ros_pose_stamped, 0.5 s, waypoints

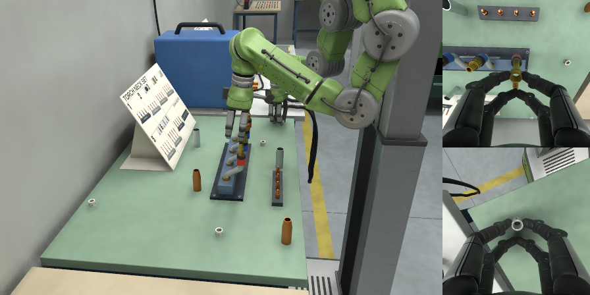R 203 -424 17, -7 3 -100, 34 94 0, 14, tips 18 -13 147, 18 17 147, -18 6 146, -18 -6 146. L 333 112 195, 14 0 -99, 0 100 0, 14, tips 18 14 146, 18 -16 146, -18 -5 145, -18 6 145. Base. Camera 230 1089 652, 13 -88 -45, -99 -13 -3
right_pose: {position: {x: 0.2026, y: -0.4244, z: 0.0166}, orientation: {x: -0.174, y: -0.984, z: -0.008, w: 0.036}}
right_gripper: {position: 0.0144}
right_thumb: {thumb_x: 0.0184, thumb_y: -0.0132, thumb_z: 0.1468}
right_index: {index_x: 0.0184, index_y: 0.0173, index_z: 0.1466}
right_middle: {middle_x: -0.0184, middle_y: 0.0062, middle_z: 0.1462}
right_ring: {ring_x: -0.0184, ring_y: -0.0059, ring_z: 0.1460}
left_pose: {position: {x: 0.3326, y: 0.1115, z: 0.1946}, orientation: {x: 0.002, y: 0.998, z: 0.001, w: 0.069}}
left_gripper: {position: 0.0143}
left_thumb: {thumb_x: 0.0183, thumb_y: 0.0142, thumb_z: 0.1460}
left_index: {index_x: 0.0184, index_y: -0.0161, index_z: 0.1463}
left_middle: {middle_x: -0.0184, middle_y: -0.0049, middle_z: 0.1454}
left_ring: {ring_x: -0.0184, ring_y: 0.0060, ring_z: 0.1453}
base: {forward: 0.0000, left: 0.0000, turn_left: 0.000}

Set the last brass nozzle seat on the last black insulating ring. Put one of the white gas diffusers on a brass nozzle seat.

right_pose: {position: {x: 0.2027, y: -0.4244, z: 0.0165}, orientation: {x: -0.174, y: -0.984, z: -0.008, w: 0.036}}
right_gripper: {position: 0.0000}
right_thumb: {thumb_x: 0.0184, thumb_y: -0.0077, thumb_z: 0.1446}
right_index: {index_x: 0.0184, index_y: 0.0099, index_z: 0.1443}
right_middle: {middle_x: -0.0184, middle_y: -0.0003, middle_z: 0.1439}
right_ring: {ring_x: -0.0184, ring_y: 0.0007, ring_z: 0.1438}
left_pose: {position: {x: 0.3334, y: 0.1122, z: 0.1830}, orientation: {x: 0.002, y: 0.998, z: 0.001, w: 0.069}}
left_gripper: {position: 0.0006}
left_thumb: {thumb_x: 0.0183, thumb_y: 0.0040, thumb_z: 0.1417}
left_index: {index_x: 0.0184, index_y: -0.0005, index_z: 0.1400}
left_middle: {middle_x: -0.0184, middle_y: 0.0083, middle_z: 0.1385}
left_ring: {ring_x: -0.0184, ring_y: -0.0073, ring_z: 0.1388}
base: {forward: 0.0002, left: 0.0001, turn_left: 0.000}
